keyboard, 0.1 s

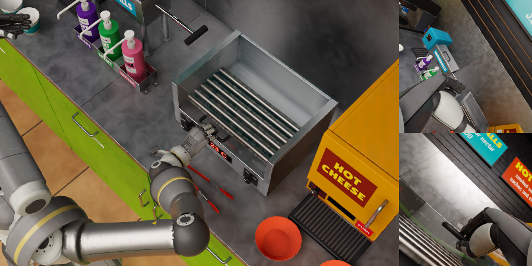R 8 1335 780, 57 58 58, 41 -81 41, 4, tips 13 31 104, 18 47 106, 3 48 106, -11 50 102, -23 45 92. L -431 918 818, 99 9 -6, -2 -41 -91, 81, tips 13 10 103, 18 -89 104, 3 -89 105, -11 -90 102, -24 -88 86. Camera 2446, -1 87 50, 100 1 0

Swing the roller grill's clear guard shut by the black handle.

R> d1 f9 l1 x4
